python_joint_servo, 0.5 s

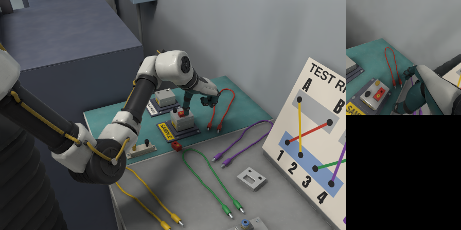R joints 13 25 96 7 -76 40, 506 -418 111, 6 8 -100, 81 -59 0, 73, tips 15 3 124, 23 90 126, 7 91 126, -10 40 66, -21 39 59. Torso joints 430. Base. Camera -284 -684 717, 72 33 -61, 39 -92 -3
arm.servo_j([0.232, 0.441, 1.675, 0.121, -1.326, 0.691])
arm.gripper.move(0.073)
arm.move_thumb(0.015, 0.003, 0.124)
arm.move_index(0.023, 0.090, 0.126)
arm.move_middle(0.007, 0.091, 0.126)
arm.move_ring(-0.010, 0.040, 0.066)
arm.move_little(-0.021, 0.039, 0.059)
torso.move(0.430)
base.move(0.000, 0.000, 0.000)

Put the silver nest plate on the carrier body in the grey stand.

arm.servo_j([-0.168, 1.001, 1.693, 0.578, -0.939, 0.799])
arm.gripper.move(0.072)
arm.move_thumb(0.015, 0.003, 0.125)
arm.move_ring(-0.010, 0.040, 0.065)
arm.move_little(-0.021, 0.038, 0.058)
